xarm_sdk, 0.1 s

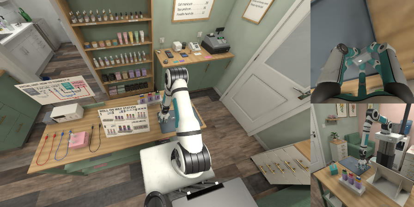R 500 -46 29, 0 0 -100, 98 21 0, 24, tips 0 -21 144, 28 -8 146, 11 16 144, -12 16 143, -29 -8 146. Base. Head -14 53. Camera 16 168 1002, 59 -15 -80, -25 -97 0
arm.set_servo_cartesian([500.4, -45.8, 29.3, 179.8, 0.1, 102.2])
arm.set_gripper_position(131)
arm.move_thumb(0.0, -20.7, 144.0)
arm.move_index(28.4, -8.3, 146.3)
arm.move_middle(11.2, 16.4, 143.5)
arm.move_ring(-11.7, 16.3, 143.1)
arm.move_little(-28.7, -8.2, 146.2)
base.move(0.0, 0.0, 0.0)
head.move(-14.3, 52.7)

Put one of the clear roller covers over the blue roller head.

arm.set_servo_cartesian([500.5, -45.0, 47.5, 179.8, 0.1, 102.2])
arm.set_gripper_position(52)
arm.move_thumb(0.0, -17.8, 142.9)
arm.move_index(15.4, -5.2, 141.2)
arm.move_middle(8.7, 12.3, 141.1)
arm.move_ring(-9.4, 12.6, 140.7)
arm.move_little(-16.0, -5.2, 141.4)
base.move(-0.2, 0.2, 0.0)
